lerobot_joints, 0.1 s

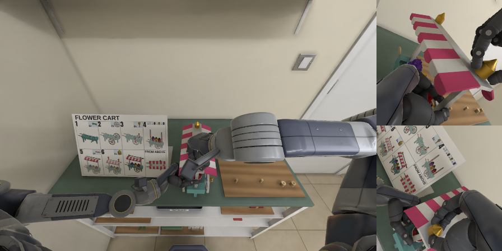R joints 35 104 -67 128 81 -83 65, 344 -30 254, 0 0 -100, 85 52 0, 12, tips 15 32 124, 23 60 125, 6 58 125, -10 43 56, -22 42 51. L joints 60 73 -132 126 123 24 14, 346 -26 155, -8 -96 -26, -100 8 0, 0, tips 15 -34 124, 16 -54 126, 7 -45 63, -10 -43 56, -22 -42 51. Torso joints 540. Base. Head 0 41. Camera 117 0 609, 75 0 -66, 0 -100 0
{"right_j1.pos": 35.3, "right_j2.pos": 103.7, "right_j3.pos": -67.0, "right_j4.pos": 128.1, "right_j5.pos": 81.2, "right_j6.pos": -83.4, "right_j7.pos": 65.5, "right_grip.pos": 13, "right_thumb_x.pos": 15.1, "right_thumb_y.pos": 31.7, "right_thumb_z.pos": 124.2, "right_index_x.pos": 23.5, "right_index_y.pos": 60.1, "right_index_z.pos": 124.7, "right_middle_x.pos": 6.4, "right_middle_y.pos": 57.8, "right_middle_z.pos": 125.3, "right_ring_x.pos": -10.1, "right_ring_y.pos": 43.1, "right_ring_z.pos": 56.1, "right_little_x.pos": -21.9, "right_little_y.pos": 41.7, "right_little_z.pos": 51.2, "left_j1.pos": 59.9, "left_j2.pos": 73.4, "left_j3.pos": -131.7, "left_j4.pos": 126.1, "left_j5.pos": 122.6, "left_j6.pos": 24.0, "left_j7.pos": 14.4, "left_grip.pos": 0, "left_thumb_x.pos": 15.2, "left_thumb_y.pos": -34.2, "left_thumb_z.pos": 123.7, "left_index_x.pos": 16.3, "left_index_y.pos": -54.4, "left_index_z.pos": 125.5, "left_middle_x.pos": 6.6, "left_middle_y.pos": -44.9, "left_middle_z.pos": 62.5, "left_ring_x.pos": -10.1, "left_ring_y.pos": -43.4, "left_ring_z.pos": 55.6, "left_little_x.pos": -21.9, "left_little_y.pos": -42.2, "left_little_z.pos": 51.2, "t1.pos": 539.8, "forward.pos": 0.0, "left.pos": 0.0, "turn_left.pos": 0.0, "pan.pos": 0.0, "tilt.pos": 41.3}

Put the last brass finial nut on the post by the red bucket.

{"right_j1.pos": 30.7, "right_j2.pos": 105.9, "right_j3.pos": -67.6, "right_j4.pos": 127.9, "right_j5.pos": 79.8, "right_j6.pos": -89.9, "right_j7.pos": 77.9, "right_grip.pos": 0, "right_thumb_x.pos": 17.3, "right_thumb_y.pos": 42.7, "right_thumb_z.pos": 121.2, "right_index_x.pos": 22.4, "right_index_y.pos": 54.5, "right_index_z.pos": 123.3, "right_middle_x.pos": 6.5, "right_middle_y.pos": 53.3, "right_middle_z.pos": 124.2, "right_ring_x.pos": -10.2, "right_ring_y.pos": 43.3, "right_ring_z.pos": 55.9, "right_little_x.pos": -21.5, "right_little_y.pos": 41.7, "right_little_z.pos": 51.2, "left_j1.pos": 59.7, "left_j2.pos": 73.8, "left_j3.pos": -131.5, "left_j4.pos": 126.2, "left_j5.pos": 123.1, "left_j6.pos": 24.1, "left_j7.pos": 14.3, "left_grip.pos": 0, "left_thumb_x.pos": 15.1, "left_thumb_y.pos": -51.3, "left_thumb_z.pos": 117.7, "left_index_x.pos": 19.2, "left_index_y.pos": -37.5, "left_index_z.pos": 118.6, "left_middle_x.pos": 6.6, "left_middle_y.pos": -44.9, "left_middle_z.pos": 62.4, "left_ring_x.pos": -10.3, "left_ring_y.pos": -43.7, "left_ring_z.pos": 55.4, "left_little_x.pos": -21.3, "left_little_y.pos": -41.7, "left_little_z.pos": 51.5, "t1.pos": 538.2, "forward.pos": 0.0, "left.pos": 0.1, "turn_left.pos": 0.0, "pan.pos": 0.0, "tilt.pos": 41.3}
